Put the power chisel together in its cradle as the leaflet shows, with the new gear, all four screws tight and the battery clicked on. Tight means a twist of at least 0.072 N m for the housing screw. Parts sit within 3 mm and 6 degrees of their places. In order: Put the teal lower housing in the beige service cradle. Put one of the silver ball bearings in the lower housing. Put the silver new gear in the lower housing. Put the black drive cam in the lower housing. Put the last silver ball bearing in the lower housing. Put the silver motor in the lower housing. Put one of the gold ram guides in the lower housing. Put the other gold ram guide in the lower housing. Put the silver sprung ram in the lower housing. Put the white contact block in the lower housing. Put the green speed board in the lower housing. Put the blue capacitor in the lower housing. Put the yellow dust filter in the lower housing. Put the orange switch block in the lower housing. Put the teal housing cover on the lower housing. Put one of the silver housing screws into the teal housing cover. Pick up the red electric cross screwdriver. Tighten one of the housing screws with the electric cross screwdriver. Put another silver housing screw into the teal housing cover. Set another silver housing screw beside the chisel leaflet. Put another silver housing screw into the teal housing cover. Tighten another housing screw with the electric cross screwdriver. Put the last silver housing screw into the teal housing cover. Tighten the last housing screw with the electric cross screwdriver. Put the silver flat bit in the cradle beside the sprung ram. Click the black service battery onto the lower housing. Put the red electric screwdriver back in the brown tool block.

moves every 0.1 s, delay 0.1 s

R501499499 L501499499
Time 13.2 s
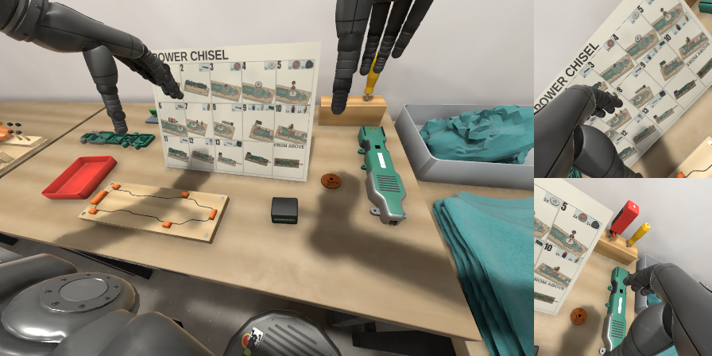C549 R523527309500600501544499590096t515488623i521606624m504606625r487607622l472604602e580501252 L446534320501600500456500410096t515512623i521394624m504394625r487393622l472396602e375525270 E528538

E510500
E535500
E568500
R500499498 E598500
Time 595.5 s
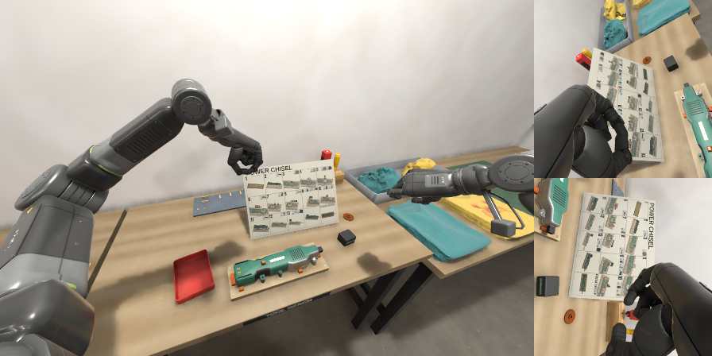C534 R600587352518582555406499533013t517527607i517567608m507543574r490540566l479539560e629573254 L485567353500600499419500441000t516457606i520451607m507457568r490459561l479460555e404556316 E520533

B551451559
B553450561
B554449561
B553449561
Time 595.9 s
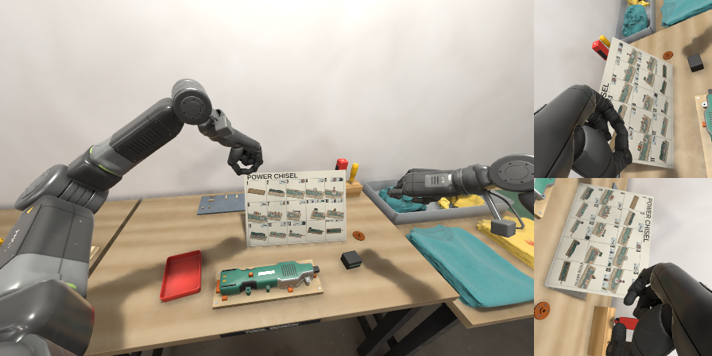C534 R600587352518582555406499533013t517527607i517567608m507543574r490540566l479539560e629573255 L485567353500600499419500441000t516457606i520451607m507457568r490459561l479460555e404556316 E520533

B551451559
B550452558
B548453556
B546455554
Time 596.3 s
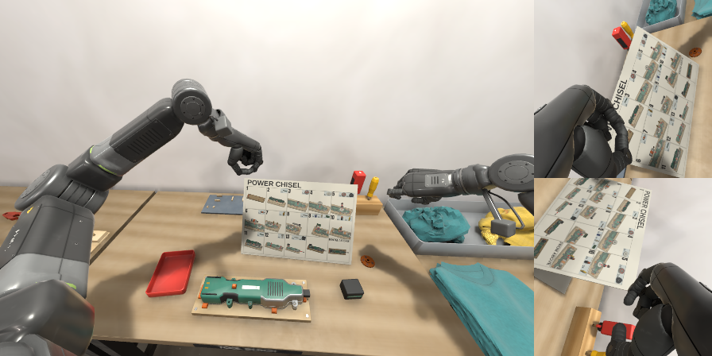C534 R599587352518582554406499533013t517527607i517567608m507543574r490540566l479539560e628573254 L485567353500600499419499441000t516457606i520451607m507457568r490459561l479460555e403556315 E520533

B543458550
B540461545
B536465541
B530470536
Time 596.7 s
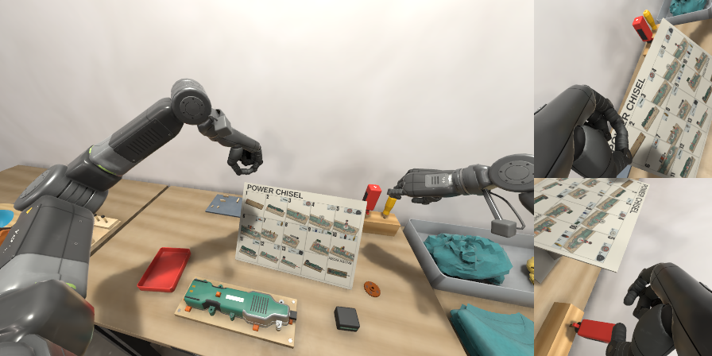C534 R599587352518582554406499533013t517527607i517567608m507543574r490540566l479539560e627573252 L485567352500600499419499441000t516457606i520451607m507457568r490459561l479460555e402556315 E520533

B526474531
B521479525
B516484519
B510489512
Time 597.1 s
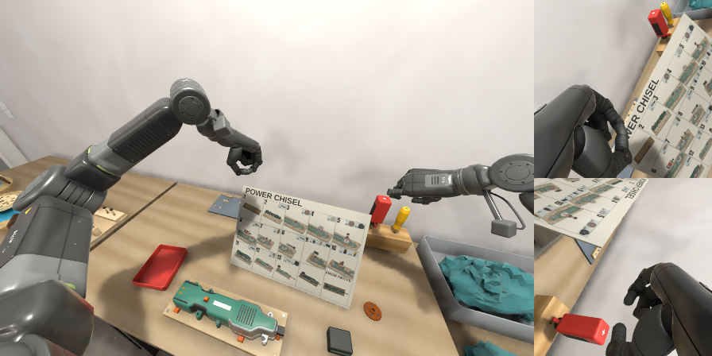C534 R599587351518582554406499533013t517527607i517567608m507543574r490540566l479539560e626573250 L485567352500600499419499441000t516457606i520451607m507457568r490459561l479460555e401556315 E520533

B505494506
R498498498
hold
hold
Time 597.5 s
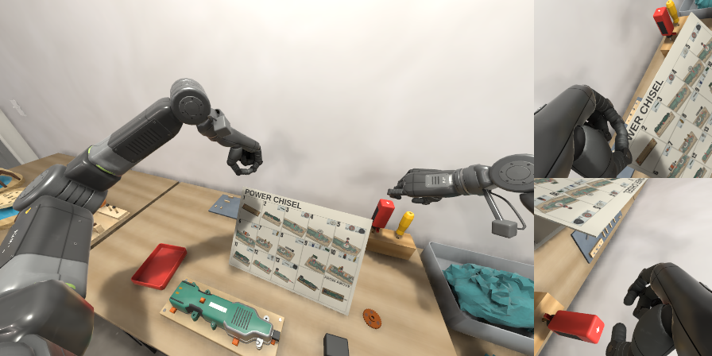C534 R599587351518582554406499533013t517527607i517567608m507543574r490540566l479539560e625573249 L485567352500600499419499441000t516457606i520451607m507457568r490459561l479460555e401556315 E520533

hold
hold
hold
hold
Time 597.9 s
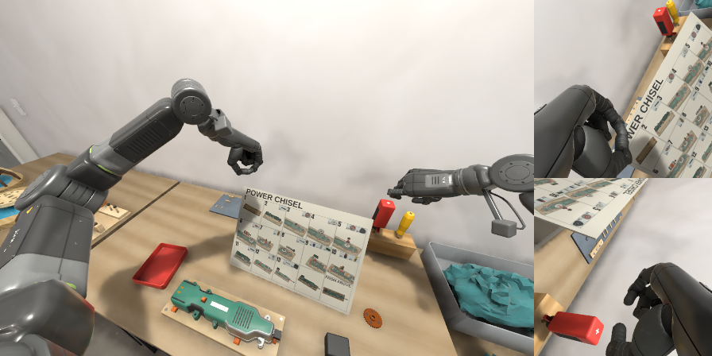C534 R600587352518582554406499533013t517527607i517567608m507543574r490540566l479539560e626573249 L485567353500600499419499441000t516457606i520451607m507457568r490459561l479460555e402556316 E520533

hold
hold
hold
hold
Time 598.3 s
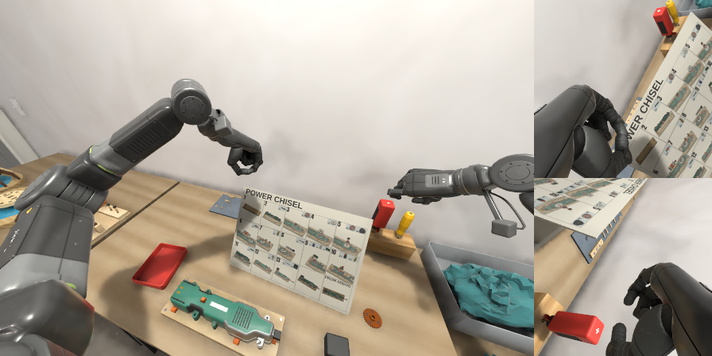C534 R600587352518582554406499533013t517527607i517567608m507543574r490540566l479539560e626573249 L485567352500600499419499441000t516457606i520451607m507457568r490459561l479460555e402556316 E520533

Rt500499501i500501502
Rt500494509i499509511m499501512r500499505l500499501
Rt500482517i500523517m498511532r499501524l501497514
Rt499470515i502531513m498540546r497527550l499510539
Rt498470507i504524505m498559536r497554549l494543546
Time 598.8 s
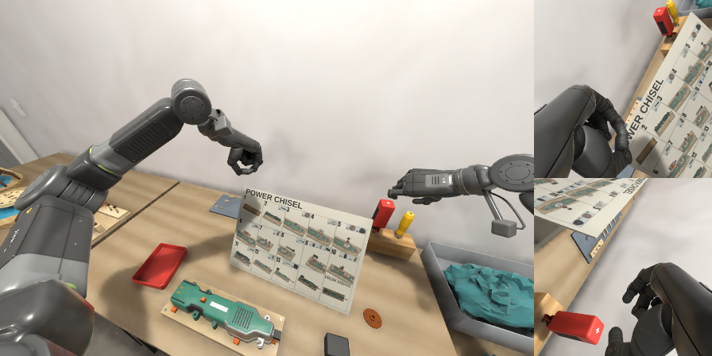C534 R600587352518582554406499533037t518515620i516585623m505548598r490539583l480536569e626573249 L485567352500600499419499441000t516457606i520451607m507457568r490459561l479460555e402556316 E520533

Rt499479500i504511500m499550517r498563527l492565526
Rt499490499i503506499m500523502l492553503
Rt499496499m500509499r500519498l499525494
Rl501508496
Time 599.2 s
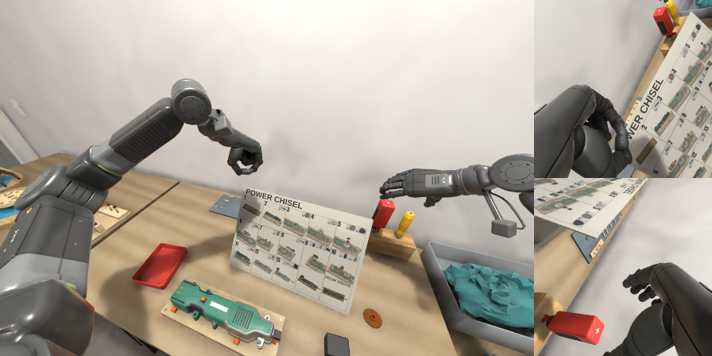C534 R600587352518582554406499533096t516488623i521605624m504603625r487605622l471601604e626573249 L485567352500600499419499441000t516457606i520451607m507457568r490459561l479460555e402556316 E520533

Rm500503500l501503498 E499501
E486507
E459520
E429535
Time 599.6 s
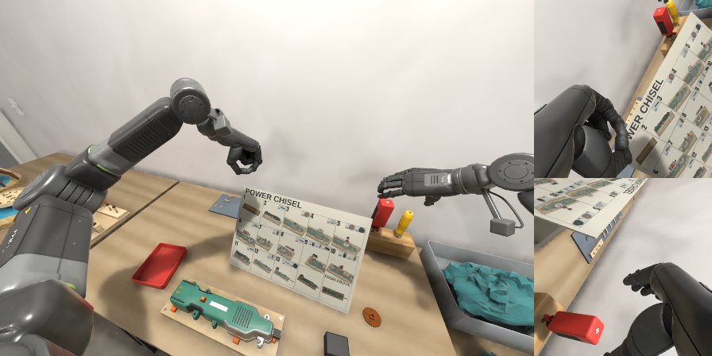C535 R593586357515582555404499528096t515488623i521606624m504606625r487607622l472602604e624572256 L479566352500600499422499437000t516457606i520451607m507457568r490459561l479460555e397555310 E517535

E410544
E413542
E438530
hold
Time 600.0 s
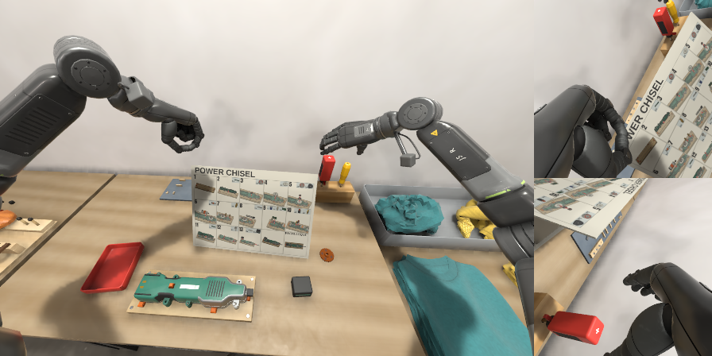C544 R547583381497582557400499496096t515488623i521606624m504606625r487607622l472602604e609568295 L440563340500600499446499416000t516457606i520451607m507457568r490459561l479460555e376552275 E499544

hold
hold
hold
hold
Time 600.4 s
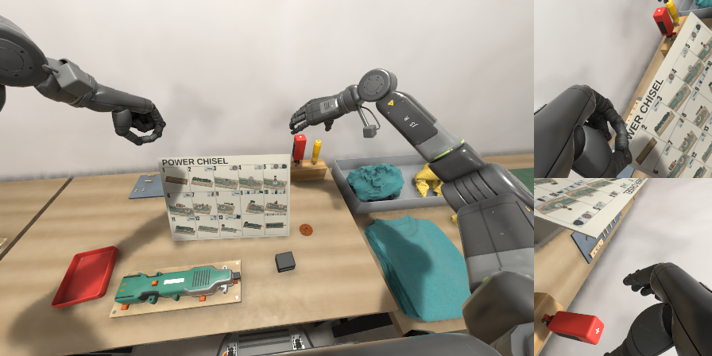C546 R535582384493582557401499489096t515488623i521606624m504606625r487607622l472602604e603568304 L432562335501600499453499412000t516457606i520451607m507457568r490459561l479460555e373551266 E494546

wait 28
R498505504499500500500t500507501i500497501m500496500r500497500l500498501
R496511510497499500500t500510501i500493501m500492500r500492500l500496502
R496516516495499499500t500509501i500489501m500488500r500489500l500495503
R497518520494499499500t500507500i500493500m500493500r500489500l500495502
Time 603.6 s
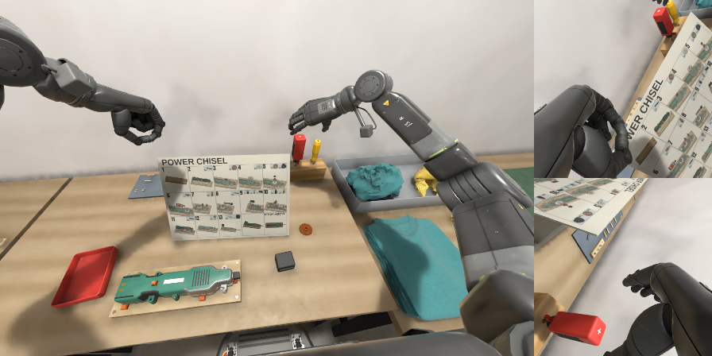C546 R534585387492584554401499488089t515496624i521600626m504600625r487601622l473597606e599568307 L432562335500600499453499412000t516457606i520451607m507457568r490459561l479460555e373551266 E494546

R497521522494499499500t500507500i500496500m500495500r500491500l500496502
R496522522494499499500t500506500i500495500m500495500r500496500l500498501
R496523519496500499500t500505500m500495500r500496500l500496501
R497524515497500499500i500495500m500495500r500497500l500497501
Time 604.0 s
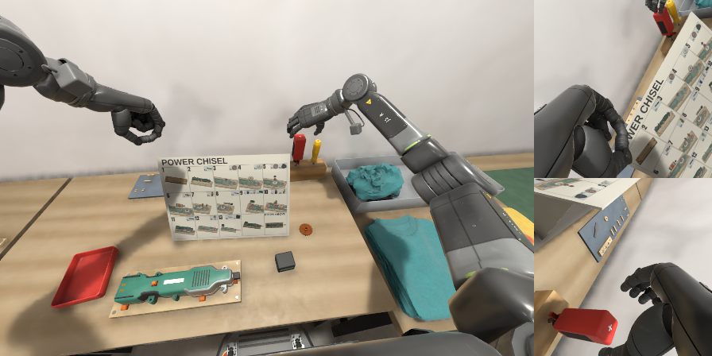C546 R532595396493588546401499487073t515503624i521592626m504592625r487591622l473593608e588568312 L432562335500600499453499412000t516457606i520451607m507457568r490459561l479460555e373551265 E494546

R498526512t500504500i500499500m500499500
R498529509500500500500t500512500i500495500m500497500
R499531506t500503500i500499500m500499500
R500530504t500497500i500499500m500498500
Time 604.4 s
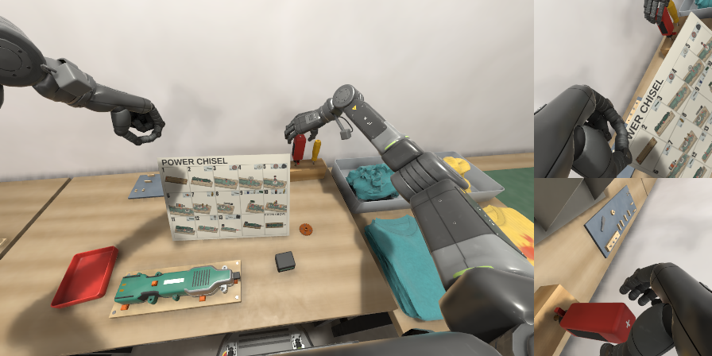C546 R531608402493589545401499487060t515512624i521587625m504588625r487588622l473590609e582572314 L432562335501600499453499412000t516457606i520451607m507457568r490459561l479460555e373551265 E494546

R501524502
R501516500
hold
R501501498
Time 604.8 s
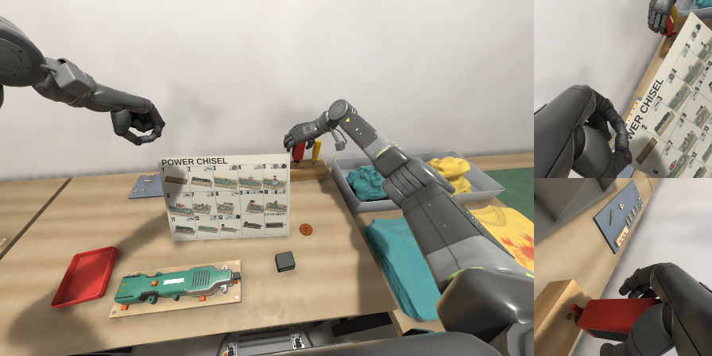C546 R531616402493589545401499487066t515506624i521587625m504587625r487588622l473590609e580575314 L432562335501600499453499412000t516457606i520451607m507457568r490459561l479460555e373551265 E494546

hold
hold
hold
hold
hold
R501499499
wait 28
R501498497t500502500i500499500m500498500r500499500l500498500
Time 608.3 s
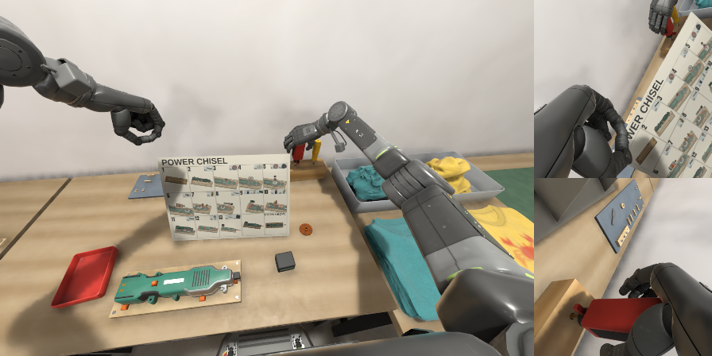C546 R531616402494589545401500487066t515506624i521587625m504587625r487588622l473590609e580575314 L432562335501600499453499412000t516457606i520451607m507457568r490459561l479460555e373551265 E494546

R500498495t500506500i500495500m500495500r500495500l500494500
hold
R501499497t500505500i500495500m500495500r500495500l500496500
Rt500504500i500498500m500499500r500497500
